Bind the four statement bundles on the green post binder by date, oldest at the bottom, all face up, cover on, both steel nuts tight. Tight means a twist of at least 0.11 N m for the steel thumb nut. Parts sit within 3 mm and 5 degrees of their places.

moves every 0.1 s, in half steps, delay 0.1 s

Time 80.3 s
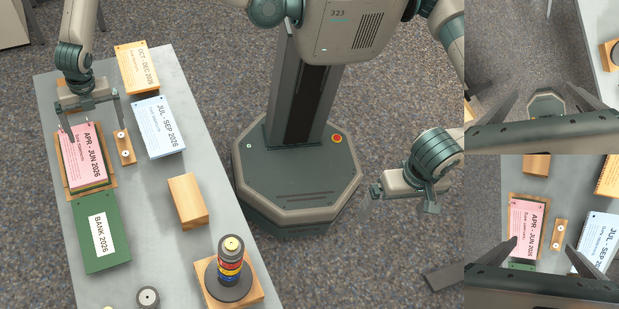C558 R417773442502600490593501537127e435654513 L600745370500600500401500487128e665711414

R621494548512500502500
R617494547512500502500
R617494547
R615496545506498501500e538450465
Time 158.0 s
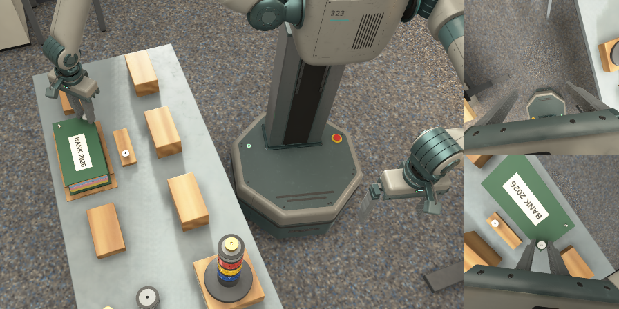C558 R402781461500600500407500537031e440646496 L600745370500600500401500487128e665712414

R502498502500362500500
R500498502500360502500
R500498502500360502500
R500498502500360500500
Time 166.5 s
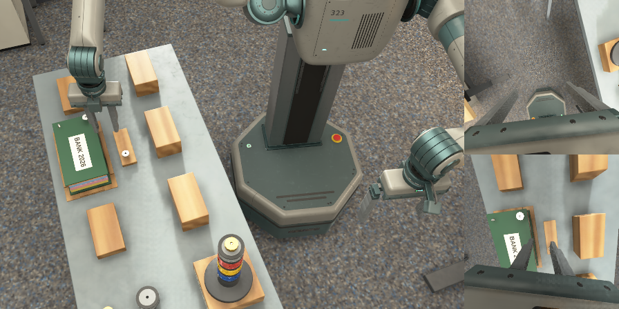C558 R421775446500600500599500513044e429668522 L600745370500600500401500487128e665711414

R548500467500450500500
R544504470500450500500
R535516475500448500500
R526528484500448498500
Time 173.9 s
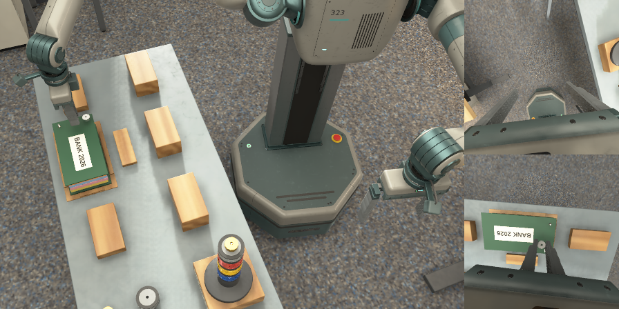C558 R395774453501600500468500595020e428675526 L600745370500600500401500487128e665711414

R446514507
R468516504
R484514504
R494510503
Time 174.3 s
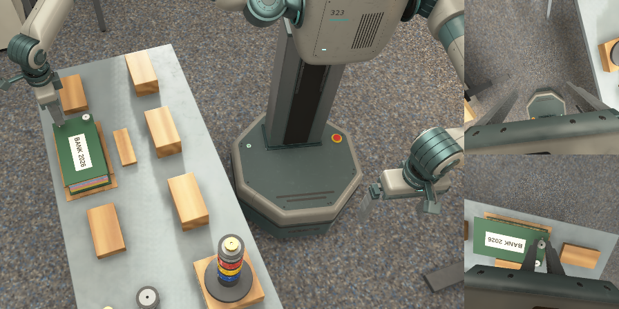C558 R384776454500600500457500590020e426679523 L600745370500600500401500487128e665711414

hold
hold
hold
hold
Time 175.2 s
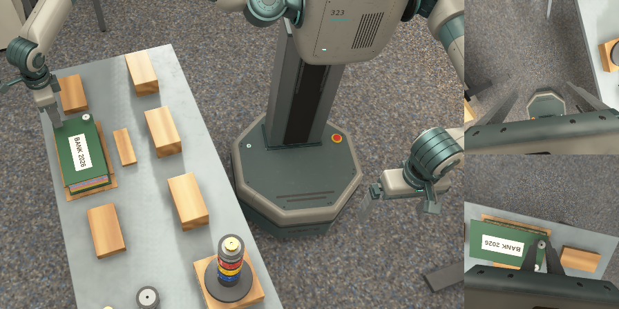C558 R383778454500600500457500590020e426680522 L600745370500600500401500487128e665711414

hold
R500498502
R500502502
R500506502
R502508502
hold
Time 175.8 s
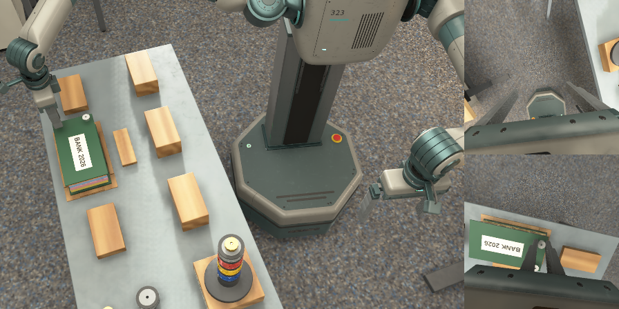C558 R383779454500600500457500590020e426681522 L600745370500600500401500487128e665711414

hold
R500500502
hold
hold
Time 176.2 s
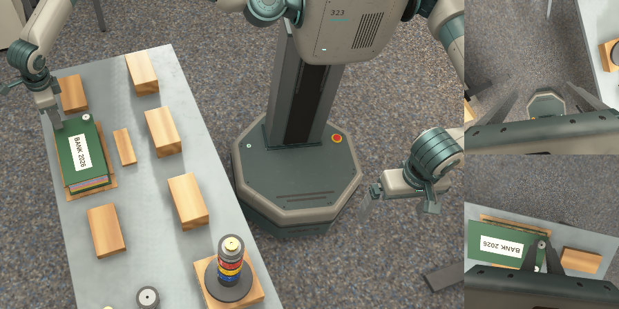C558 R383780454500600500457500590020e425681521 L600745370500600500401500487128e665711414

R500500502
R502504502
R502506502
R502506500
R502504502
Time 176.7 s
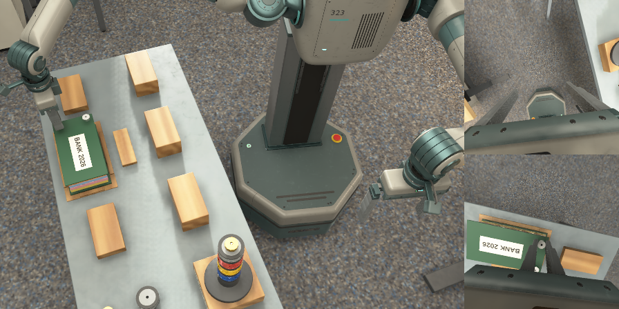C558 R383781454500600500457500590020e425681521 L600745370500600500401500487128e665711414

hold
hold
R500502502498542500500
R500502502498586500500
R500502502500620500500
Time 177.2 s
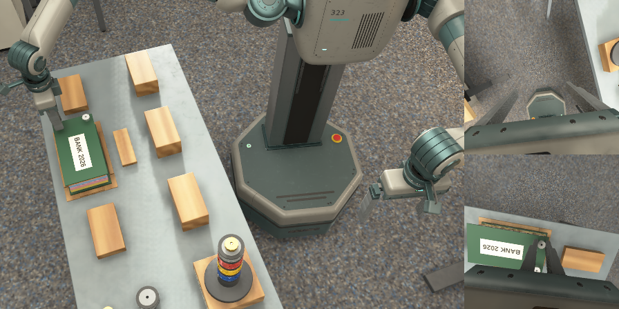C558 R383781454500600500467500594020e425681521 L600745370500600500401500487128e665711414

R500502502500634500500
R500502502500638500500
R500502502500640500500
R500502502500642500500
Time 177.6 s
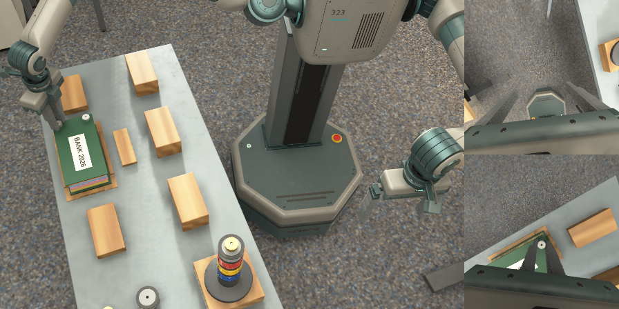C558 R383781454500600500538500592020e426678519 L600745370500600500401500487128e665711414

R500502502500642500500
R500502502500642500500
R500500502500640500500
R500500502500640500500
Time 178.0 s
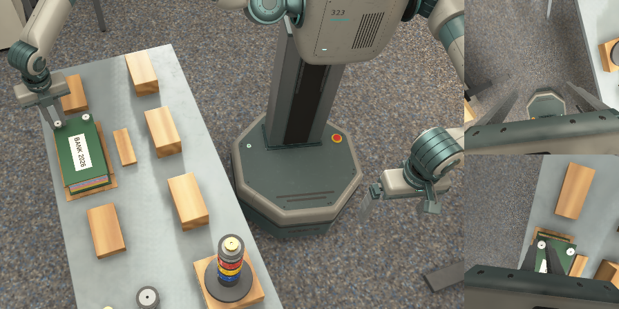C558 R383781454500600500593500538020e426675517 L600745370500600500401500487128e665711414

R500502502500640500500
R500502502500640500500
R500502502500642500500
R500502502500642500500e507474465
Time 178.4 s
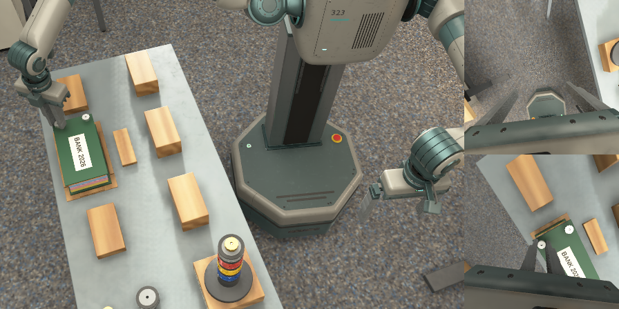C558 R383781454500600500592500462020e427671514 L600745370500600500401500487128e665711414

R500502502500642500500
R500500502500640500500
R500500502500640500500
R500500502500640500500
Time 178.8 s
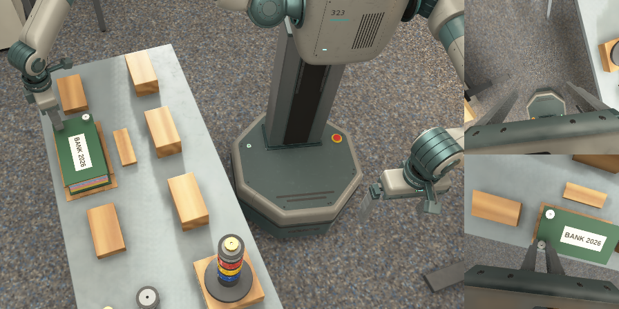C558 R383781454500600500538500407020e429666509 L600745370500600500401500487128e665711414

R500500502500640500500e512474452
R500500502500642500500
R500500502500642500500
R500500502500642500500
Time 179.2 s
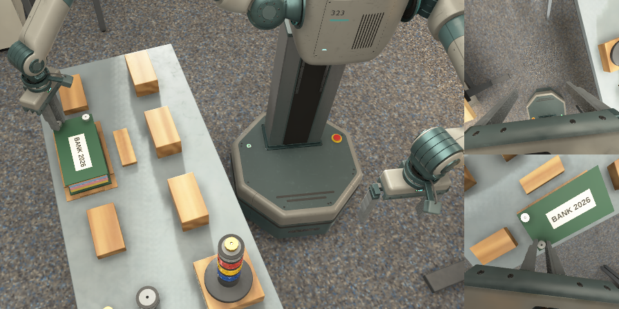C558 R383781454500600500461500408020e431662502 L600745370500600500401500487128e665711414

R500500502500640500500e514478442
R500500502500640500500
R500500502502640500500
R500500502502638500500e512490452
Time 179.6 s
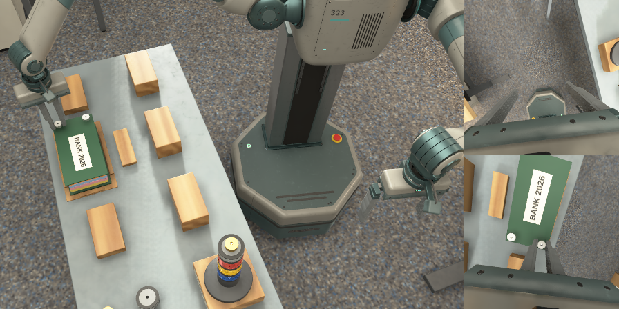C558 R383781454500600499407500463020e433657495 L600745370500600500401500487128e665711414

R500500502502636500500
R500500502500634500500
R500500502500632500500
R500500502500598500500
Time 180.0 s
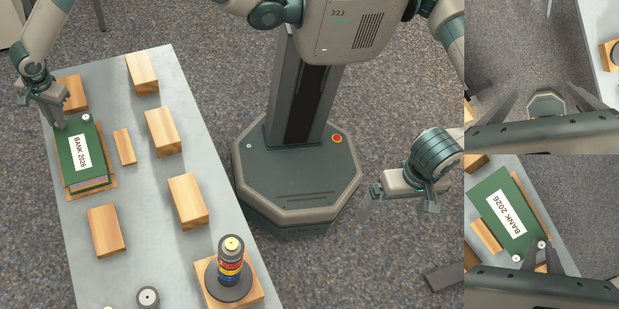C558 R383781454500600500408500538020e436655487 L600745370500600500401500487128e665711414

R500500502500556500500
hold
R500500502500508500500
hold
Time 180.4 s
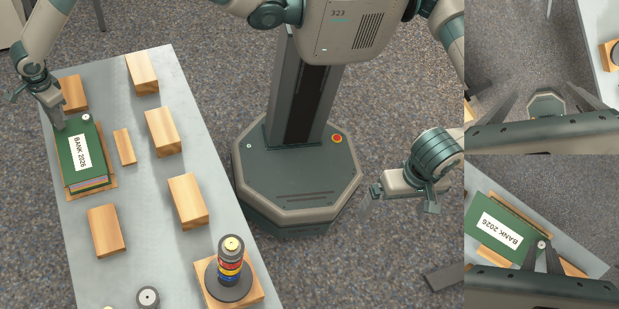C558 R383781454500600500425500567020e437654484 L600745370500600500401500487128e665711414

hold
hold
R500500502500498500514
R500500502500498500511
hold
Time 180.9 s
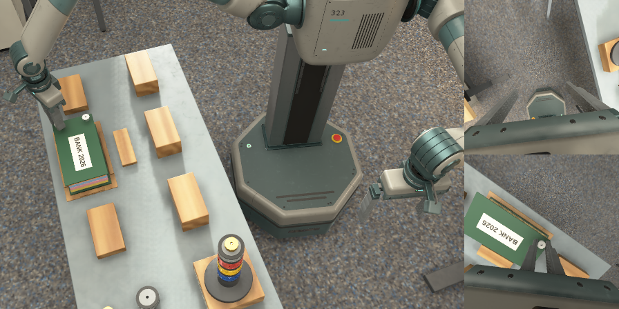C558 R383781454500600500426500567027e437654483 L600745370500600500401500487128e665711414

hold
R502496502500492502500e495504507
R502496502500478502500e491508523
R502496502500452500500
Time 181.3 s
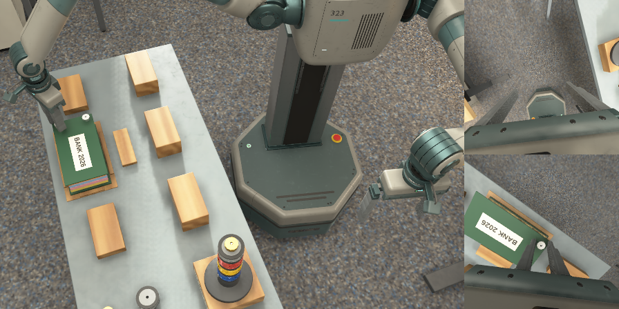C558 R383781454500600500425500566031e437654484 L600745370500600500401500487128e665711414

R502496502500416500500
R502496502500386500500
R502498502500368500500
R502498502500362500500
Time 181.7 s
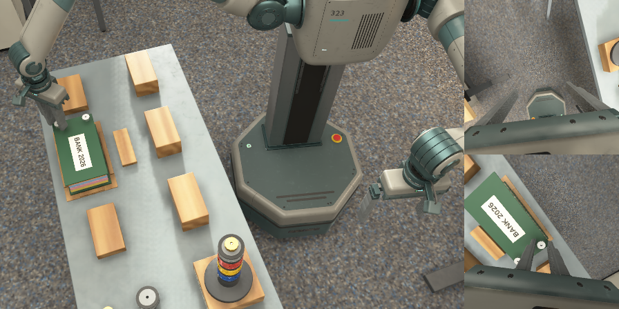C558 R383781454500600500405500533031e434656491 L600745370500600500401500487128e665711414

R500498502500360500500
R501498504500360500500
R503500504500360500500e483532541
R502498502500360500500
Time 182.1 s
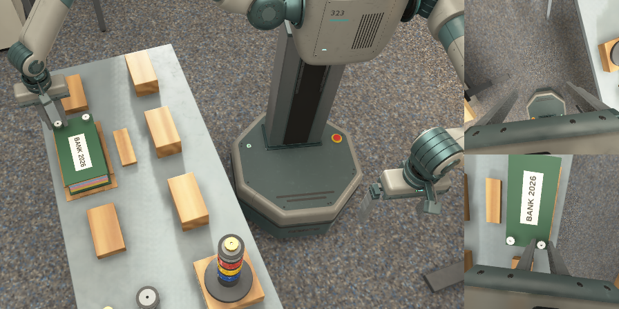C558 R383781454500600500410500456031e431660500 L600745370500600500401500487128e665711414

R502498502500360500500
R502498502500360500500
R500498502500360500500
R502498502500360500500
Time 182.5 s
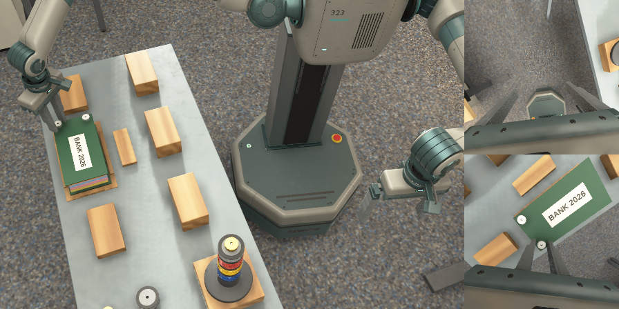C558 R383781454500600500468500405031e429665507 L600745370500600500401500487128e665711414

R502498502500360500500
R502498502500360500500
R502496502500360500500
R502496502498358500500
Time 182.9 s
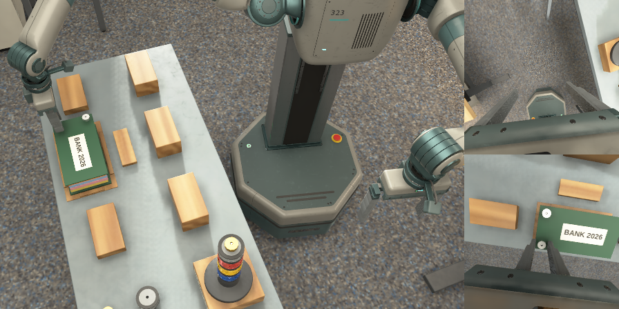C558 R383781454500600500545500411031e427670513 L600745370500600500401500487128e665711414

R502496502498358502500
R502498502500358502500
R500496502500360502500
R500498502500360500500
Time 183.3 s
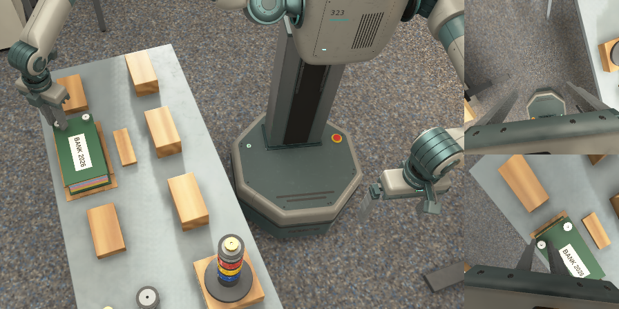C558 R383781454500600499596500470031e426675517 L600745370500600500401500487128e665711414

R500498502500360500500
R500498502500360500500
R500496502500360502500
R502496502500360500500
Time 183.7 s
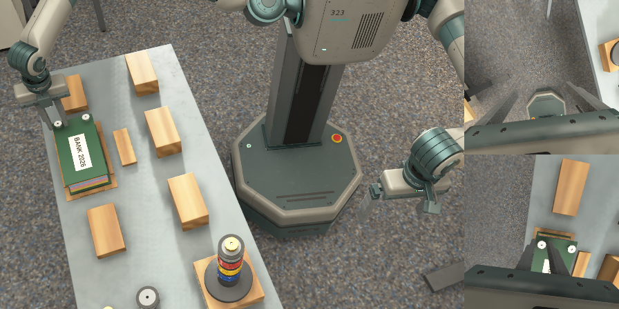C558 R383781453500600500588500547031e426679520 L600745370500600500401500487128e665711414

R502498502500358500500
R502498502500358500500
R501498504498358500500
R501496504498360500500
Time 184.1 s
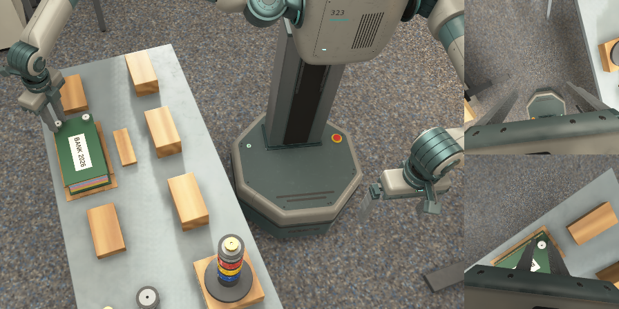C558 R383781454500600500528500596031e425683521 L600745370500600500401500487128e665711414

R503496504500360500500
R502498502500380502500
R502498502500420502500
hold
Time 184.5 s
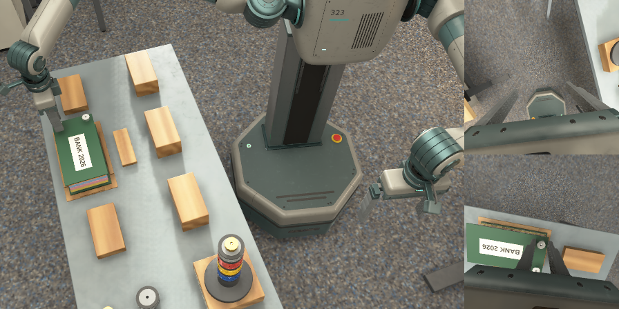C558 R383781454500600500453500588031e425685523 L600745370500600500401500487128e665711414

hold
R502498502500496500469
hold
hold
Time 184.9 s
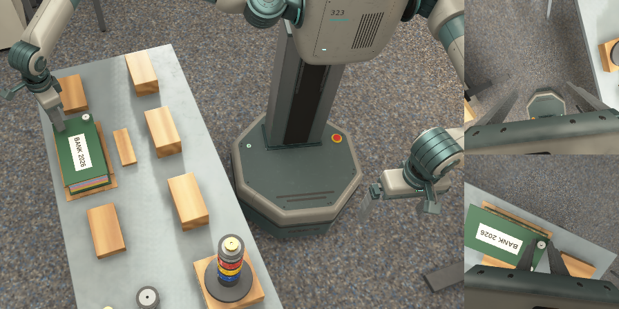C558 R383781454500600500438500579029e425686523 L600745370500600500401500487128e665711414

R500498502
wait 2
R500498502500516500500
R500500502500536500500
R500500502500570500500
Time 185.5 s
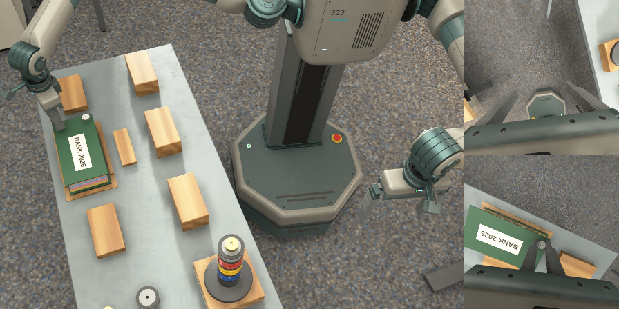C558 R383781454500600500442500581020e425686523 L600745370500600500401500487128e665711414

R500500502500602500500
R500500502500624500500
R500500502500636500500
R500500502500638500500
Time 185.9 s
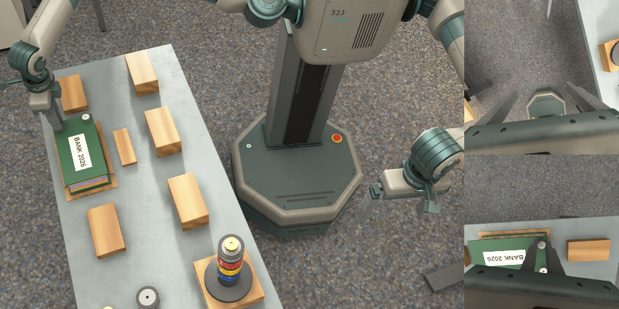C558 R383781454500600500493500600020e425684522 L600745370500600500401500487128e665711414

R500500502500640500500
R500500502500640500500
R500498502500640500500
R500500502500640500500
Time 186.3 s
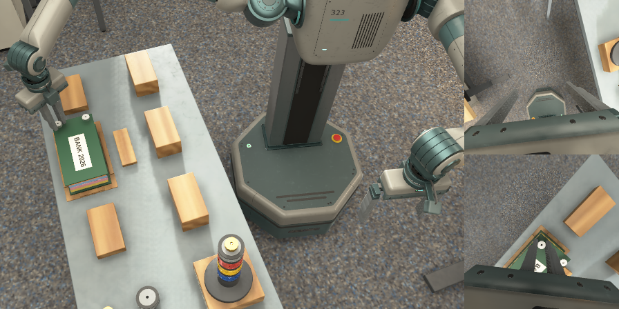C558 R383781454500600500566500575020e425681520 L600745370500600500401500487128e665711414

R500500502500640500500
R500498502500640500500
R500498502500640500500
R500498502500640500500
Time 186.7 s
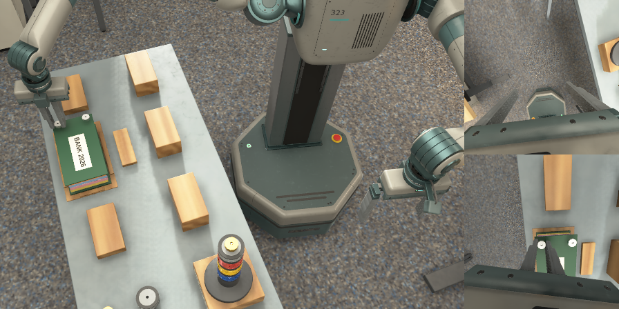C558 R383781454500600500600500507020e426677518 L600745370500600500401500487128e665711414

R500498502500638500500
R500498502500638500500e506474469
R500498502500638500500
R502498502500640500500
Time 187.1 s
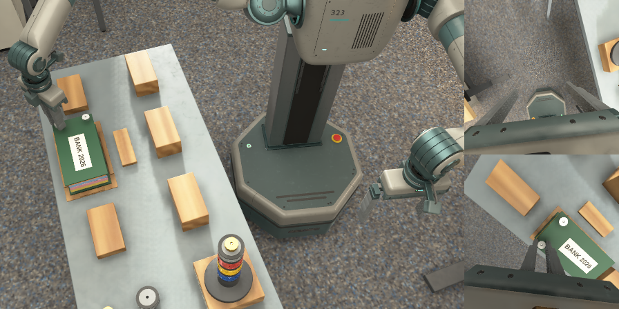C558 R383781454500600500576500435020e427673516 L600745370500600500401500487128e665711414

R502498502500640500500
R502498502500640500500
R502498502500638500500
R502498502500638500500
